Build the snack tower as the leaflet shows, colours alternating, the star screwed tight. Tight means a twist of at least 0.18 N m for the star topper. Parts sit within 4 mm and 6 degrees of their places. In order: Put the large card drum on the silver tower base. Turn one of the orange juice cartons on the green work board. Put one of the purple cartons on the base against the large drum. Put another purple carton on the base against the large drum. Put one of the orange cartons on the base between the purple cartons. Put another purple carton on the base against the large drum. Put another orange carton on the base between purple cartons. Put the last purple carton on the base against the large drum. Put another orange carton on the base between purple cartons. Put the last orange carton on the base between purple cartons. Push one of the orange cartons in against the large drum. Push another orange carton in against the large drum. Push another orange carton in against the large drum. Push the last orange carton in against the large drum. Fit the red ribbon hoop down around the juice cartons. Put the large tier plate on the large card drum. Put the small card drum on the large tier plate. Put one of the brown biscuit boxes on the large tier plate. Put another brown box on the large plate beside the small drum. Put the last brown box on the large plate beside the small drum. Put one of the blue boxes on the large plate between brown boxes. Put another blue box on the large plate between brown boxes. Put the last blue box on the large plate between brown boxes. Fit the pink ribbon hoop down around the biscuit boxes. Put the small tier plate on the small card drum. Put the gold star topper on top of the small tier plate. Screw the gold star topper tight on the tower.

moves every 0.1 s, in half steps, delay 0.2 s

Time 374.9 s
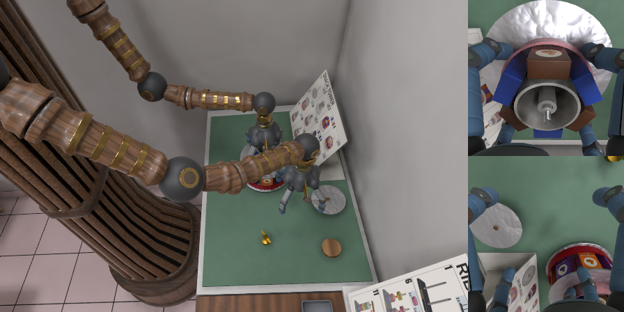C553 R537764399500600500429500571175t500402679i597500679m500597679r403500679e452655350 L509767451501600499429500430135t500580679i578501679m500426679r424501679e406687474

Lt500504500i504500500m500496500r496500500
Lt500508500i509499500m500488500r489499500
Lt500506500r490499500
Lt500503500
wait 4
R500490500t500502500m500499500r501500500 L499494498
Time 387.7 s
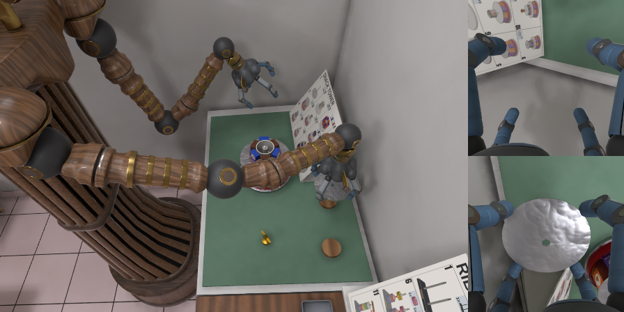C553 R570763407500600500429500571131t500425680i575500679m500575679r425500679e475676365 L509736518549587512440543433153t500587679i586500679m500414679r414500679e402745487

R496458498e502454514 L497458500e503458497
R496456498e502454514 L497458500e504458499
R496458498e502454517 L499460498e503460500
R496458498e503454516 L499458498e504458499
R496456498e502454514 L497456500e504458499
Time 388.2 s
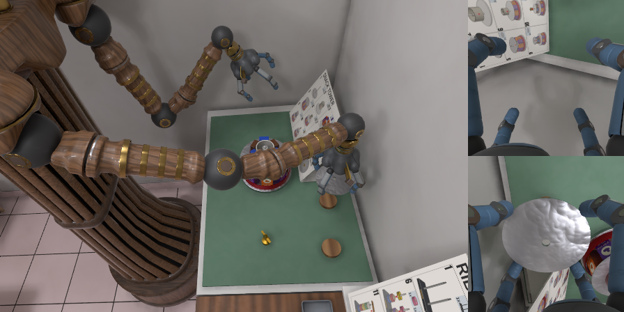C553 R570751407500600500429500571131t500425680i575500679m500575679r425500679e475665365 L509724518549587512440543433153t500587679i586500679m500414679r414500679e402734487

R496456498e502454514 L497456497e503458500
R496458498e502454517 L497458497e503458500
R496456498e503454516 L497458500e504458499
R494458500e502454514 L497460500e503460500
R496458498e502454514 L499460498e504460499
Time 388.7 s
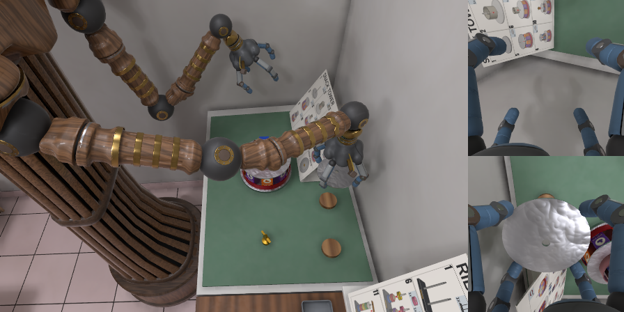C553 R570740407500600500429500571131t500425680i575500679m500575679r425500679e475654365 L509713518549587512440543433153t500587679i586500679m500414679r414500679e402722487

R496458498e503454516 L499458498e504460499
R496458498e502454517 L499458498e504458499
R495462497e502454517 L496462498e500458500
R495468497e502456520 L496468498e494460500
R496474498e500464521 L497476500e497468500
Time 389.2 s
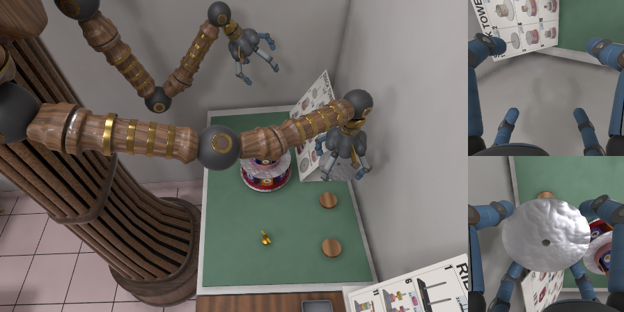C553 R570729407500600500429500571131t500425680i575500679m500575679r425500679e475642365 L509702518549587512440543433153t500587679i586500679m500414679r414500679e401711487

R494482500e502476520 L497484500e502482499
hold
hold
hold
hold
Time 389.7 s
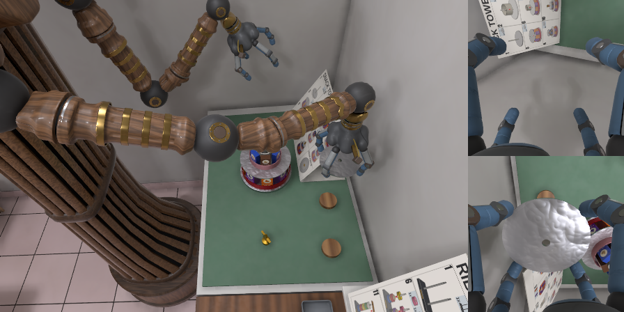C553 R570725407500600500429500571131t500425680i575500679m500575679r425500679e475638366 L509698518549587512440543433153t500587679i586500679m500414679r414500679e400707487

L497496497
R492498499
R483500507
R469504516
R447512531
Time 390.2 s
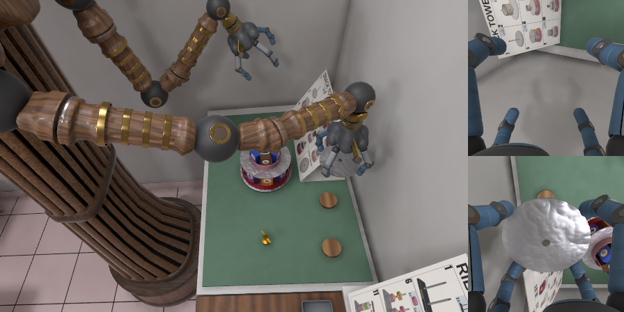C553 R569725408500600500429500571131t500425680i575500679m500575679r425500679e474639364 L509698518549587512440543433153t500587679i586500679m500414679r414500679e400707487

R429518544
R419520550
R416522553e478540487
R417524554e479536494
R417524554e480536502
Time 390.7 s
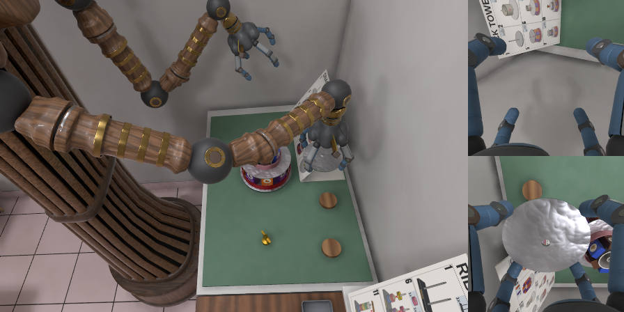C553 R553730419501600500429501571131t500425680i575500679m500575679r425500679e468652355 L509698518549587512440543433153t500587679i586500679m500414679r414500679e400707487

R417526554
R420526554
R421524553
R420524554
R419526553
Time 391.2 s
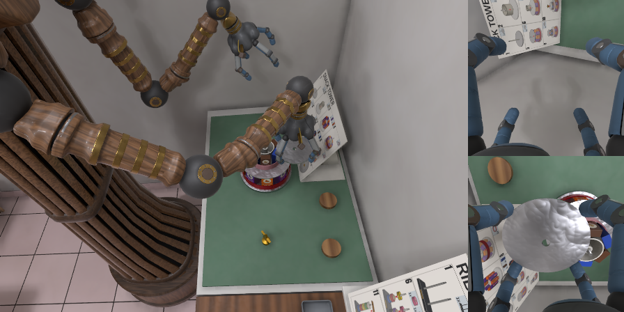C553 R531737434501600500429501571131t500425680i575500679m500575679r425500679e461663355 L509698518549587512440543433153t500587679i586500679m500414679r414500679e400707487

R422528550
R436524543500500500500
R451520532e490512516
R469516519e496504511
R481510509
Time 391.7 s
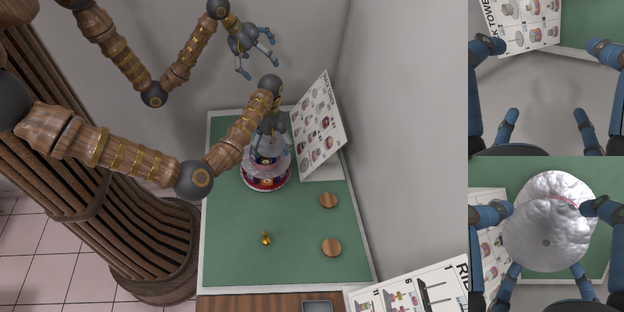C553 R511744448501600500429501571131t500425680i575500679m500575679r425500679e455671359 L509698518549587512440543433153t500587679i586500679m500414679r414500679e400707487

R491502502
hold
hold
R496498498
hold
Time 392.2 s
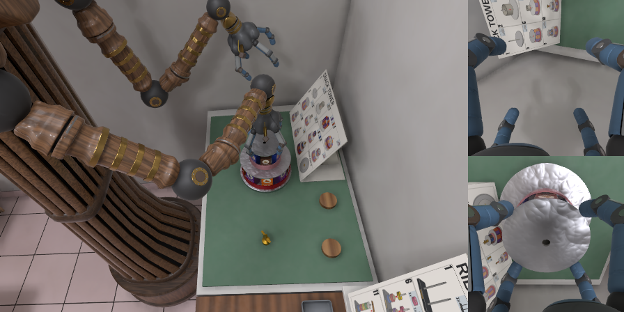C553 R508747450500600500429500571131t500425680i575500679m500575679r425500679e455672360 L509698518549587512440543433153t500587679i586500679m500414679r414500679e400707487

R499500498
R500502497
R500506497
R500508497499500498500
R499508498
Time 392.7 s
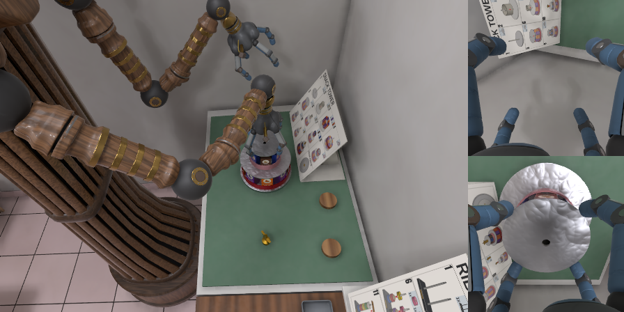C553 R508748450500600500429500571131t500425680i575500679m500575679r425500679e454672360 L509698518549587512440543433153t500587679i586500679m500414679r414500679e400707487

R497508497
R497508497
R497506497
R497506500
R499508498
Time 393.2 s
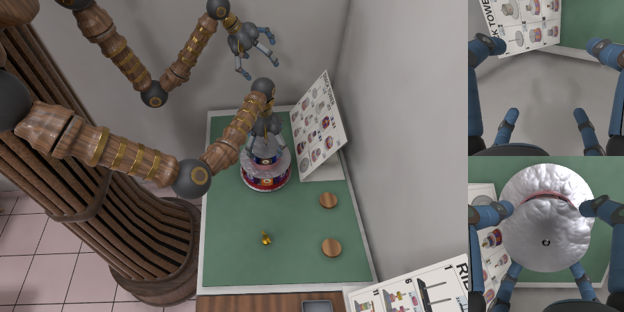C553 R508750450501600499429501571131t500425680i575500679m500575679r425500679e454672361 L509698518549587512440543433153t500587679i586500679m500414679r414500679e400707487

R497508497
R497508497
R499508496
hold
hold
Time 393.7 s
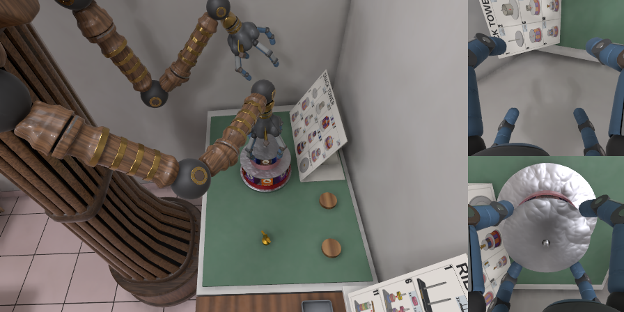C553 R509753450501600499429501571131t500426680i575501679m500576679r425500679e453673362 L509698518549587512440543433153t500587679i586500679m500414679r414500679e400707487

R497502497t500500499i497499500m500497500r503500500
Ri499500500m500498500r501500500
Rt500501500i499500500m500499500r501500500
Rt500500501i501500500m500501500r499500500
Rt500499501i501500500m500501500
Rt500498500i502500500m500502500r498500500
Rt500497500i503500500m500503500r497500500
Rt500492499i508500500m500509500r491500500
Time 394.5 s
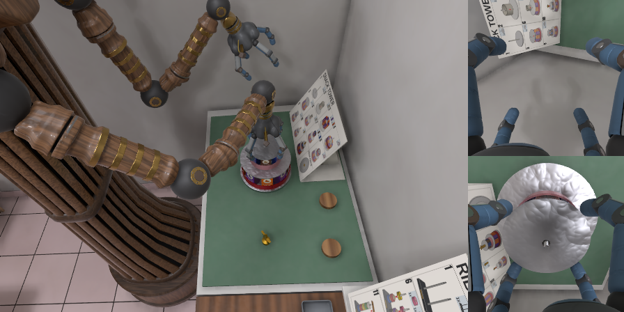C553 R509753450501600499429501571135t500423680i577501679m500578678r423500679e453673362 L509698518549587512440543433153t500587679i586500679m500414679r414500679e400707487

Rt500491499i509500500m500509500r491500500
hold
hold
hold
Ri501499500
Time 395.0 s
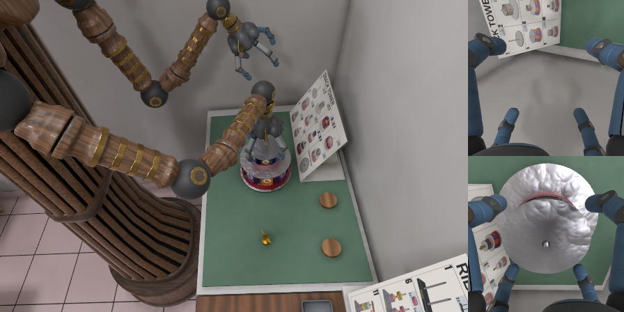C553 R509753450501600499429501571155t500413679i587500679m500587679r413500679e453673362 L509698518549587512440543433153t500587679i586500679m500414679r414500679e400707487

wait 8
R500498497
hold
hold
hold
R496494498
R496486498
R499472496
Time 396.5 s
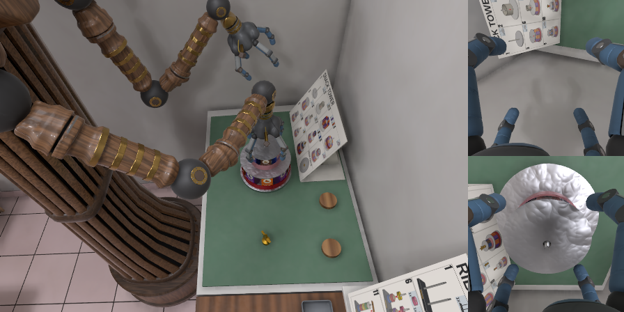C553 R509753450501600499429501571155t500413679i587500679m500587679r413500679e453673361 L509698518549587512440543433153t500587679i586500679m500414679r414500679e400707487

R498460486
R493466450500502500500
R489480409500504500500
R488494386501506502500e466520410
R491500380501508502500e463516413
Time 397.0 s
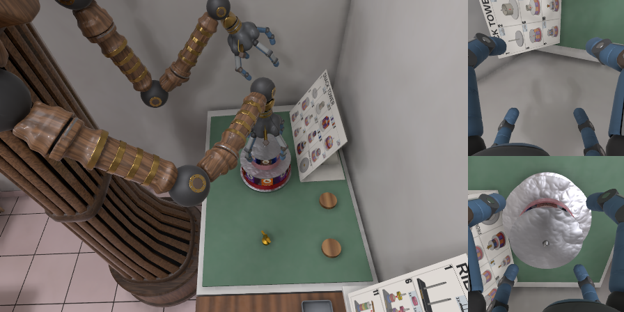C553 R508745439501600499430502572155t500413679i587500679m500587679r413500679e451675351 L509698518549587512440543433153t500587679i586500679m500414679r414500679e400707487

R491502380498508501500
R490504379498508501500
R491506380498510501500
R491506380500510503500
R492514382500508503500
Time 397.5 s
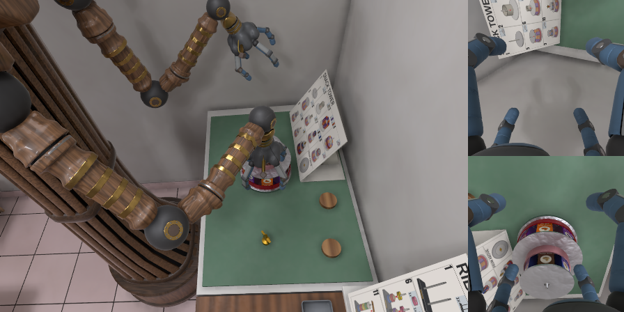C553 R506746407502600500436501577155t500413679i587500679m500587679r413500679e437680327 L509698518549587512440543433153t500587679i586500679m500414679r414500679e400707487

R493522383498508501500e454502442
R491538393498510501500
R489552403498510501500
R491570420498508501500
R494582439498506501500
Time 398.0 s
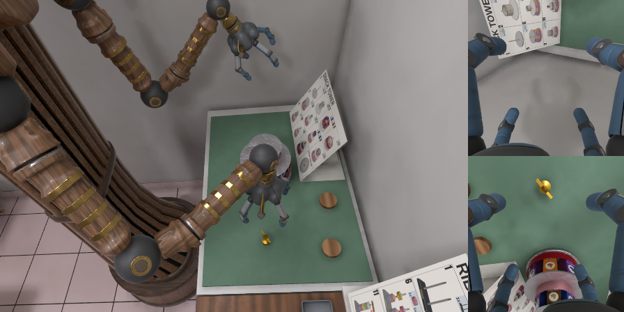C553 R504755376500600501443500582155t500413679i587500679m500587679r413500679e421683312 L509698517549587512440543433153t500587679i586500679m500414679r414500679e400707487

R494578463497506500500
R497562484
R499542496499502498500
R499524498
R497508500
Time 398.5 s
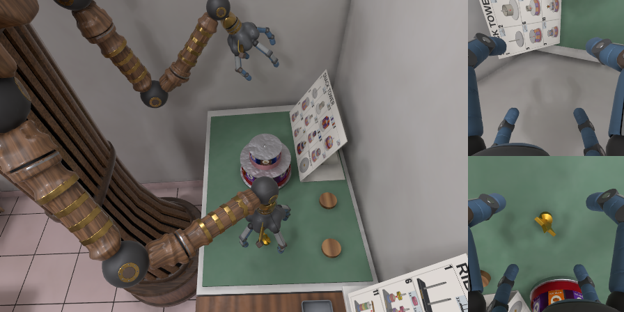C553 R504774367500600500447500585155t500413679i587500679m500587679r413500679e415687313 L509698517549587512440543433153t500587679i586500679m500414679r414500679e400707487

R497500500
hold
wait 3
R498498504
hold
hold
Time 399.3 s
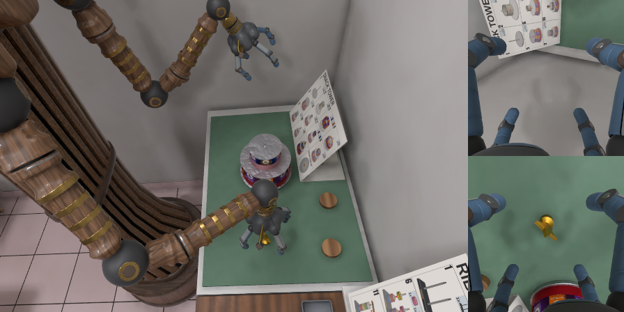C553 R504775366500600500447500585155t500413679i587500679m500587679r413500679e415687313 L509698517549587512440543433153t500587679i586500679m500414679r414500679e400707487

hold
R498510501t500506500i495500500m500493500r505500500
R497524503t500512500i489500500m500488500r511500500
R495536504i488500500m500487500r512500500
R497542503t500507500i488500500m500487500r512500500
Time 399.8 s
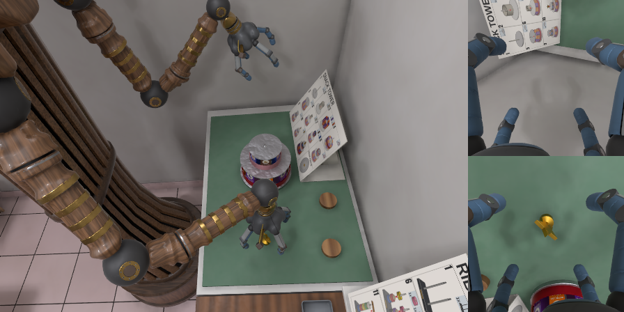C553 R504777367500600500447500585149t500416679i585500679m500584678r415500679e415688314 L509698517549587512440543433153t500587679i586500679m500414679r414500679e400707487

R498534501t500504500i488500500m500487500r512500500
R500522500t500503500i488500500m500488500r512500500
R500512500t500505500i488500500m500488500r512500500
R499506498500502500500t500509500i488500500m500488500r512500500
Rt500512500i488500500m500488500r512500500
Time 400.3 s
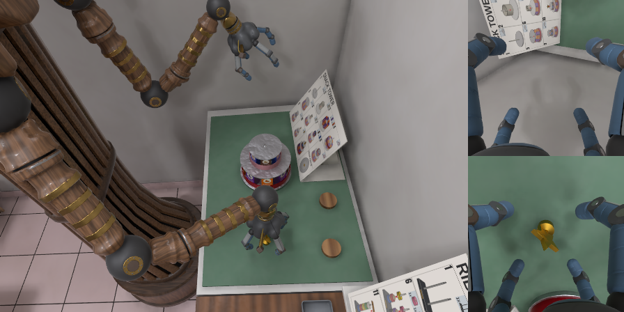C553 R504786367500600500447500585118t500427679i566500679m500565679r434500679e416689317 L509698517549587512440543433153t500587679i586500679m500414679r414500679e400707487

Rt500512500i488500500m500488500r512500500
Rt500512500i488500500m500490500r512500500
Rt500512500i495500500m500496500r506500500
Rt500512500i495500500m500496500r505500500
Rt500503499i493500498m500493498r507500498
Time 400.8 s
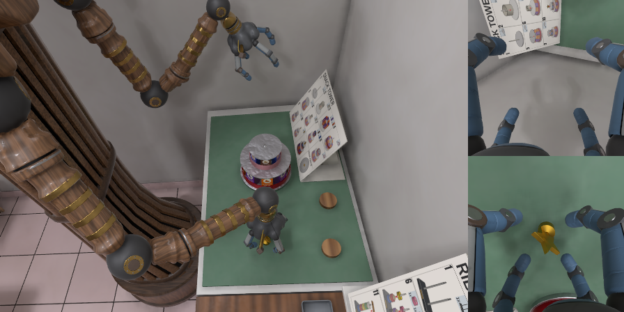C553 R504787367500600500448500585084t500445679i549500679m500548679r452500679e416689317 L509698517549587512440543433153t500587679i586500679m500414679r414500679e400707487

Rt500511496i478500493m500479493r521500493
Rt500501500i499500500m500500501r501500500
Rt500508499i493500498m500494499r507500498
Rt500498503i511500504m500511504r489500504
Rr492500502
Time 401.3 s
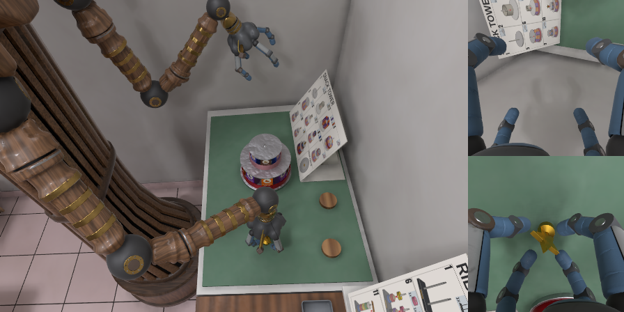C553 R504787367500600500448500585062t500456677i537500676m500537677r463500676e416689317 L509698517549587512440543433153t500587679i586500679m500414679r414500679e400707487

Ri508500502
hold
Rt500499500
hold
hold
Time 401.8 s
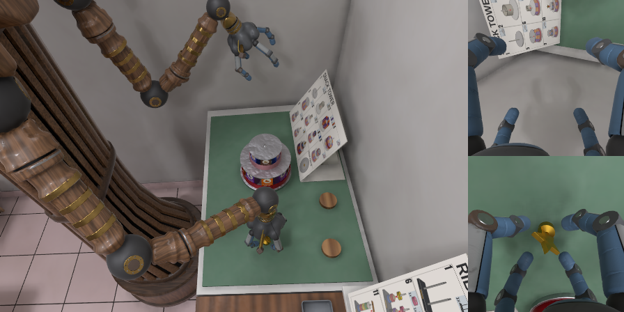C553 R504787367500600500448500585071t500455679i545500679m500545679r455500679e416689317 L509698517549587512440543433153t500587679i586500679m500414679r414500679e400707487

Rt500486500i492500501m500511500r508500501
Rt500473503i493500502m500517503r507500502
Rt500473502i493500502m500517503r507500502
Rt500473500i493500501m500517502r507500501
Rt500476498i493500501m500518501r507500501
Rt500481498i493500501m500518500r507500501
Rt500487499i493500501m500518499r507500501
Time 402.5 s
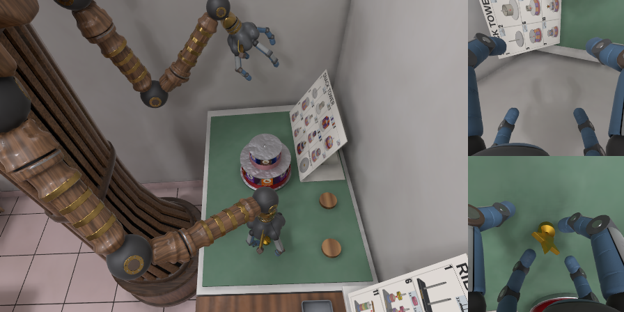C553 R504787367500600500448500585127t500420681i536500681m500566682r463500681e416689317 L509698517549587512440543433153t500587679i586500679m500414679r414500679e400707487

Rt500490499i493500500m500518498r507500500
Rt500492499i492500499m500518497r508500499
Rt500492499i490500498m500515497r510500498
Rt500493499i490500498m500511498r510500498
Ri490500497r510500497
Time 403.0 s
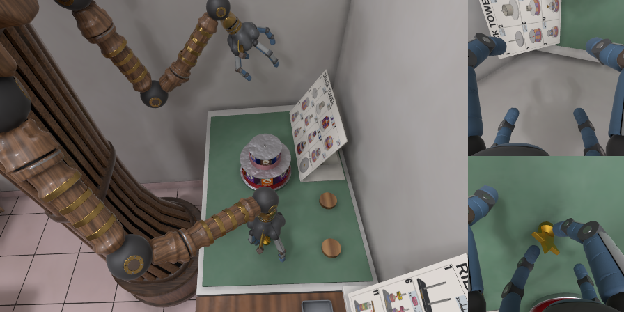C553 R504787367500600500448500585176t500399679i526500682m500594680r474500682e416689317 L509698517549587512440543433153t500587679i586500679m500414679r414500679e400707487

Rt500498500i489500496r511500496
Ri489500496r511500496
Ri489500496r511500496
Ri489500495r511500495
Ri487501494r512499494
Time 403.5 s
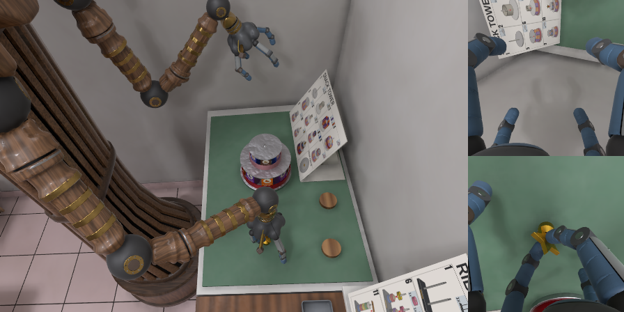C553 R504787367500600500448500585190t500393679i512500678m500602679r488500678e416689317 L509698517549587512440543433153t500587679i586500679m500414679r414500679e400707487

Ri486501492r514499492
R498494501i484501490r516499490
R497486503
R498466507i484502490
R500442516500496500500
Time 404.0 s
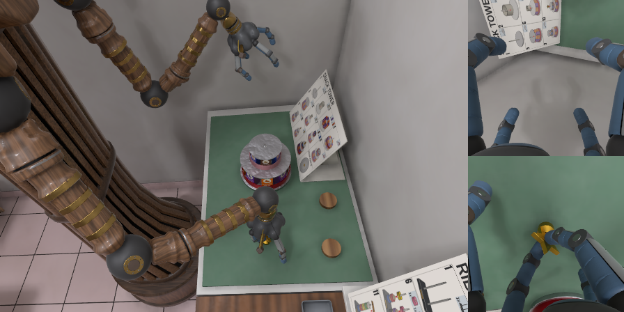C553 R504785367500600500448500585190t500393679i511500678m500602679r489500678e416689317 L509698517549587512440543433153t500587679i586500679m500414679r414500679e400707487

R500420537500478500500
R500406561500460500500e548464485
R502406581500448500500
R504414592500440500500
R506424604500436503500
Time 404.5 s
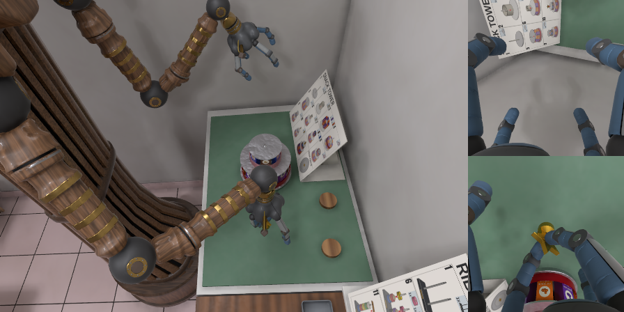C553 R504764380501600500427501568190t500393679i511500678m500602679r489500678e424683313 L509698517549587512440543433153t500587679i586500679m500414679r414500679e400707487

R508430610500436503500
R505434612501434502500
R503438609503434500500
R504444614502434499500
R505452618500436500500
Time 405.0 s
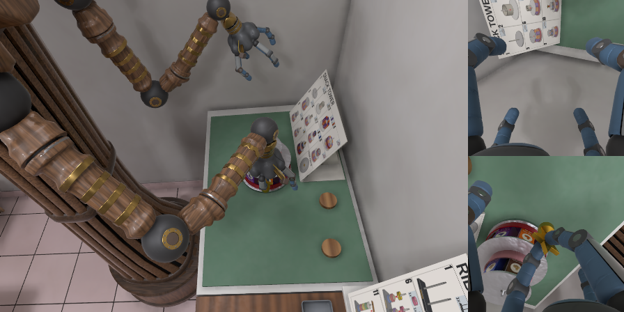C553 R506745410500600500401500512190t500393679i511500678m500602679r489500678e447670324 L509698518549587512440543433153t500587679i586500679m500414679r414500679e400707487

R508460621501440502500
R512470617503444500500
R509484601502454499500
R506494580502466499500e531472571
R501500552503478500500
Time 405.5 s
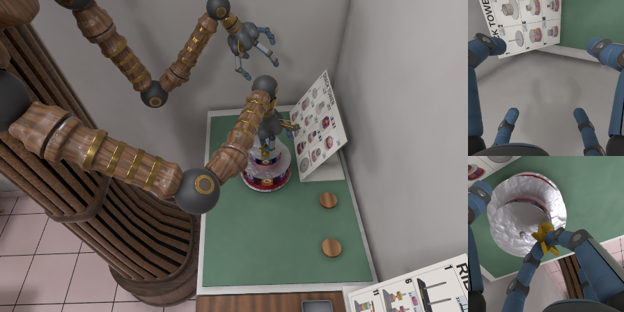C553 R509736442499600499409499458190t500393679i511501678m500602679r489500678e464657348 L509698518549587512440543433153t500587679i586500679m500414679r414500679e400707487

R499502530503488497500
R498502510503494497500
R497500500
hold
R499500498
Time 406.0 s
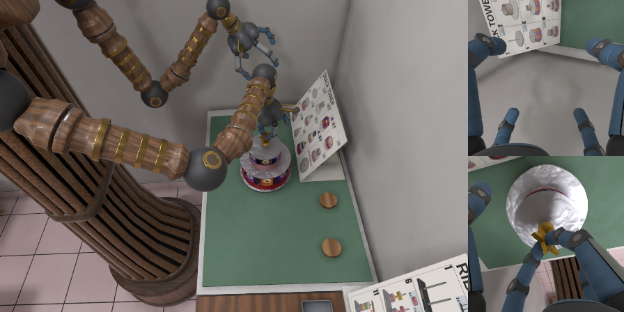C553 R509737450500600500415500447190t500393679i511501678m500602679r489500678e466655356 L509698518549587512440543433153t500587679i586500679m500414679r414500679e400707487

R499500498
R495502497
R493506495
R495510497
R496510498
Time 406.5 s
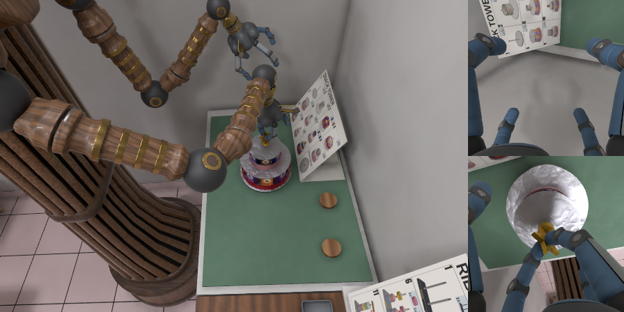C553 R509738450500600500415500447190t500393679i511501678m500602679r489500678e466656355 L509698518549587512440543433153t500587679i586500679m500414679r414500679e400707487

R496508498
R497508497
R497508497
R497506497
R497498497
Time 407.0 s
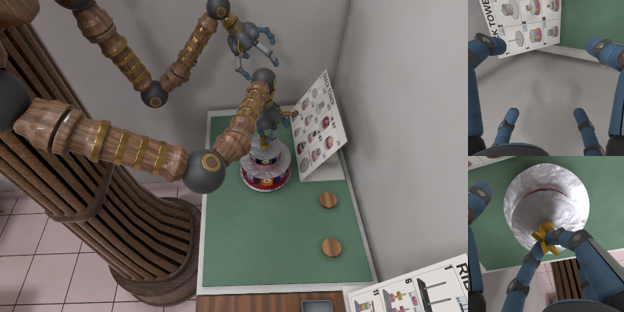C553 R509741450500600500415500447190t500393679i511501678m500602679r489500678e465657356 L509698518549587512440543433153t500587679i586500679m500414679r414500679e400707487

hold
R497498500
hold
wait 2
R497498500500526500500
R497498500500556500500
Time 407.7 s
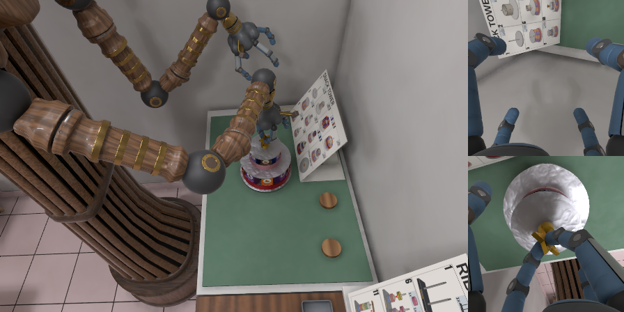C553 R508741450500600500415500447190t500393679i511501678m500602679r489500678e465657356 L509698518549587512440543433153t500587679i586500679m500414679r414500679e400707487

R497498500500578500500
R497498500500592500500
R497498500500598500500
R497498500499600498500e481528514
R497498500499602498500
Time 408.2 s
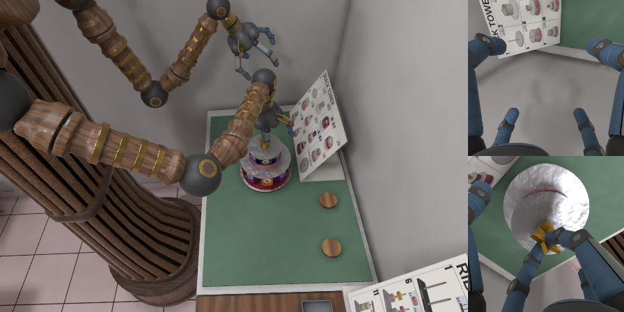C553 R509740450500600500400500509190t500393679i511500678m500602679r489501678e460665358 L509698518549587512440543433153t500587679i586500679m500414679r414500679e400707487

R497498500500602500500
R497498500500600500500
R497498500499600498500e479524518
R499498498499600498500
R499498498500598500500
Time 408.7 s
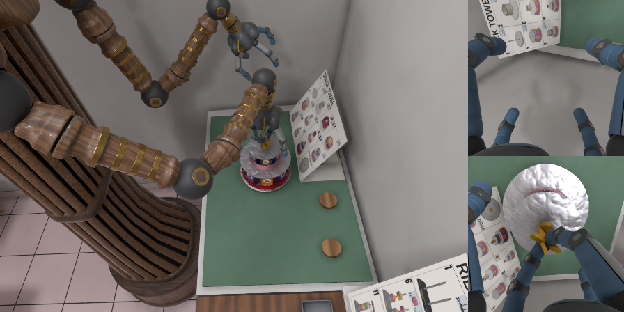C553 R508741450499600500452500587190t500393679i511499678m500602679r489501678e453673361 L509698518549587512440543433153t500587679i586500679m500414679r414500679e400707487

R499498498500588500500
R499500498499572498500
R499500498500540497500
R497498500502512499500
hold
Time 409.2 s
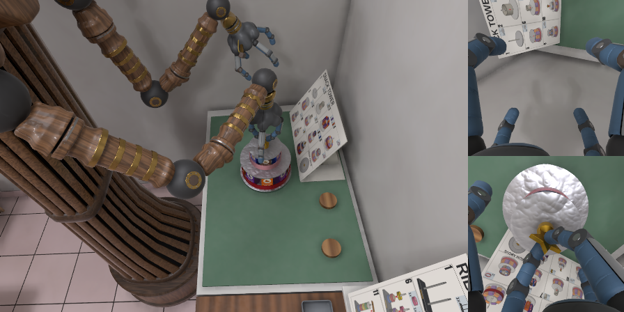C553 R509741450499600500529501596190t500393679i511499678m500602679r489500678e448679365 L509698518549587512440543433153t500587679i586500679m500414679r414500679e400707487

hold
Ri496501498r504500498
Ri499500500r500501500
Rt500499500i501500500m500501500r499500500
R499500498t500498500i501500500m500502500r499500500
Rt500497499i502501499m500503500r498500499
Rt500497499i503501499m500503500r497500499
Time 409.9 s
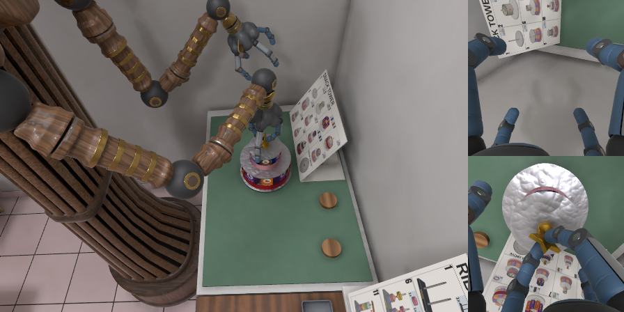C553 R509741450500600500531500595192t500392679i513498679m500603679r487500679e448679366 L509698518549587512440543433153t500587679i586500679m500414679r414500679e400707487

Ri514501500m500505500r487500500
Rt500496500i525501500r476500501
Rt500498501i533501501r467500501
Rt500500501i536501501r463500501
Ri537501501r462500501
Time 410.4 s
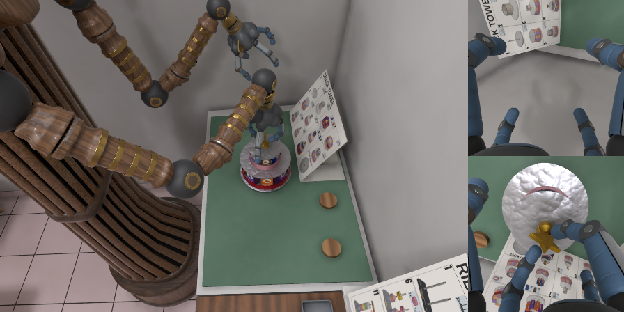C553 R509741450500600500531500595196t500387678i535499678m500610679r466500678e448679366 L509698518549587512440543433153t500587679i586500679m500414679r414500679e400707487

Ri537500500r462500500
Ri532500499r468500499
Ri526500499r474500499
Ri521500499r479500499
Ri519500500r481500500
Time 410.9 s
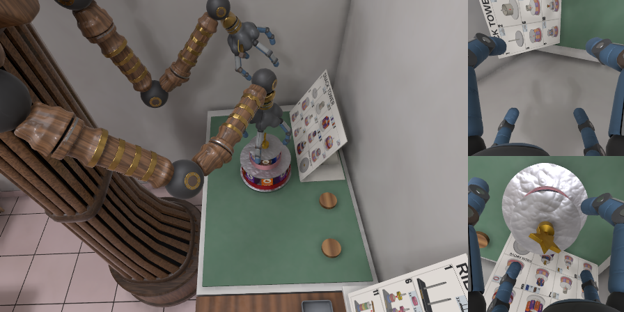C553 R509741450500600500531500595196t500388679i587500679m500610679r413500679e448679366 L509698518549587512440543433153t500587679i586500679m500414679r414500679e400707487

Ri513500500r487500500
Rt500502500i507500500
hold
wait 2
R497498497
R496498495
